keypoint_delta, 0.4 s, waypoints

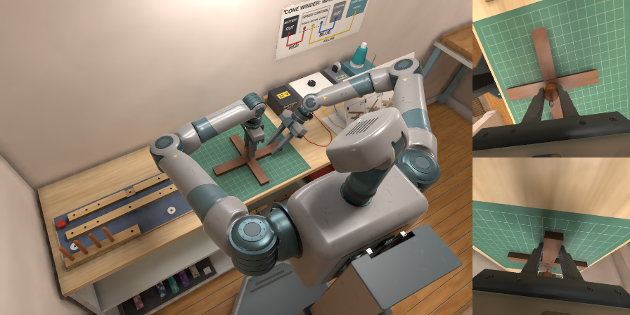R 181 1081 873, -57 77 -30, 47 0 -89, 39. L 81 1037 818, 0 100 0, -40 0 92, 34. Base. Camera 1101, 2 80 60, 100 -3 0

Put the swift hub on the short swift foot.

R499499499505502496499503508 L498503500503500494497500506 B500500500
